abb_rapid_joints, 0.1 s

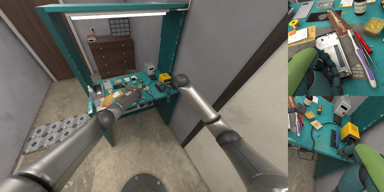R joints 42 28 -34 100 26 -88 34, 614 -177 208, 0 0 -100, 100 2 0, 96, tips 15 -12 123, 21 106 124, 4 106 125, -13 107 122, -28 104 102. L joints 61 -6 -76 21 24 -48 105, 757 49 6, 23 -29 -93, -67 -74 6, 0, tips 18 -37 106, 20 -54 109, 6 -44 65, -10 -42 57, -22 -41 52. Camera 131 -2 693, 70 -2 -72, -3 -100 0
T_ROB_R: MoveAbsJ [42.4,27.5,-34.4,100.1,26.3,-88.1,33.9], vmax, fine, tool0;
T_ROB_R: g_MoveTo 96.0;
T_ROB_R: Set_thumb [14.9,-11.9,123.1];
T_ROB_R: Set_index [21.1,105.6,124.2];
T_ROB_R: Set_middle [3.9,106.2,125.3];
T_ROB_R: Set_ring [-12.6,106.7,121.6];
T_ROB_R: Set_little [-28.2,104.3,102.2];
T_ROB_L: MoveAbsJ [60.7,-6.4,-75.6,20.6,24.1,-47.6,105.1], vmax, fine, tool0;
T_ROB_L: g_MoveTo 0.0;
T_ROB_L: Set_thumb [17.7,-36.5,106.1];
T_ROB_L: Set_index [19.6,-54.2,108.5];
T_ROB_L: Set_middle [6.2,-44.1,64.7];
T_ROB_L: Set_ring [-10.2,-42.1,57.4];
T_ROB_L: Set_little [-21.5,-41.0,52.0];

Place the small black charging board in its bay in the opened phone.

T_ROB_L: Set_thumb [17.7,-34.5,106.1];
T_ROB_L: Set_index [19.6,-56.2,108.5];
T_ROB_L: Set_middle [6.2,-44.3,65.4];
T_ROB_L: Set_ring [-10.5,-41.6,57.2];
T_ROB_L: Set_little [-20.7,-40.2,52.5];
